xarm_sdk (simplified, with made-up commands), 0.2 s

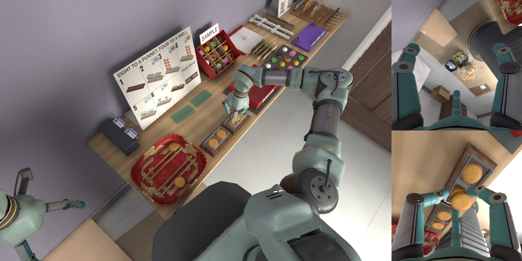R 434 -435 70, 0 -1 -100, -98 -18 0, 44, tips 0 -26 145, 29 14 146, -28 14 146. L 378 303 294, 0 0 -100, 0 -100 0, 142, tips 0 82 147, 71 -41 147, -71 -41 147. Base. Camera 109 100 873, 38 -37 -85, -63 -77 5
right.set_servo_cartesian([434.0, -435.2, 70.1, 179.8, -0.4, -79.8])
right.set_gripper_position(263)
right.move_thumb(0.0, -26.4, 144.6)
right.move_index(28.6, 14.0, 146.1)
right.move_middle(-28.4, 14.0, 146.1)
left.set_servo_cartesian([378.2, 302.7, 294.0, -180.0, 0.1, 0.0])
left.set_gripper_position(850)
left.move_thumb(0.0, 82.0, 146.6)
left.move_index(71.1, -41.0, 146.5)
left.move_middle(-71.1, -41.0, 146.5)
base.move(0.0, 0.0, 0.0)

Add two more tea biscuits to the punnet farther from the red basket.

right.set_servo_cartesian([440.2, -469.4, 69.6, 179.9, -0.6, -79.8])
right.set_gripper_position(175)
right.move_thumb(0.0, -26.1, 144.5)
right.move_index(21.0, 12.5, 144.3)
right.move_middle(-20.9, 12.6, 144.3)
left.set_servo_cartesian([378.1, 302.8, 293.9, -179.9, 0.0, 0.0])
base.move(0.0, -0.1, 0.0)
